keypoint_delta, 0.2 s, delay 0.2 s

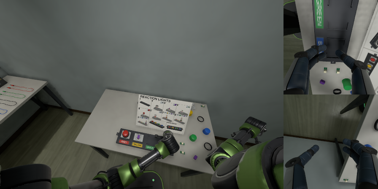R 735 810 278, -1 100 1, -100 -1 -5, 61, tips 0 -40 145, 12 39 146, -12 39 146. L 170 831 243, -1 100 1, 23 0 97, 23, tips 0 21 146, 12 -20 147, -12 -20 147. Base. Camera 911, 0 75 66, 100 0 0

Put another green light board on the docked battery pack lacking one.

R575499423505500479499501516t500500500i500500500m500500500 L625522460503500504499500495t500501500i500500500m500500500 B500500500
